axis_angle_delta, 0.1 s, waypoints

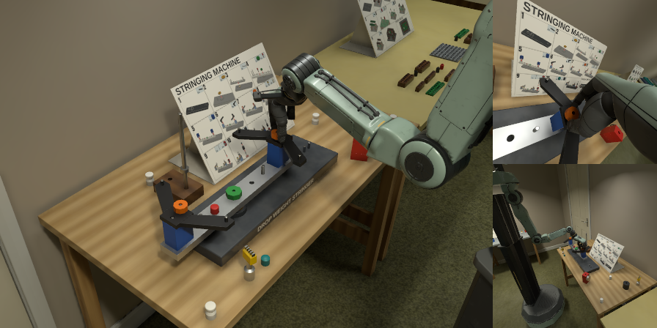R 599 154 188, 0 0 -100, 98 -19 0, 13, tips 15 33 149, 24 77 150, 8 54 83, -13 51 74. Base. Camera -418 601 895, 76 -27 -59, -33 -94 1

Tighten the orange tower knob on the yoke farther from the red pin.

position: 0.0 0.1 0.1; rotation: 0.03 0.26 0.96 0.4; gripper: 0.0; thumb: 0.8 0.9 -0.2; index: -0.2 -1.0 -0.2; middle: 0.0 0.0 -0.1; ring: 0.0 0.0 -0.1
base: 0.0 0.0 0.0
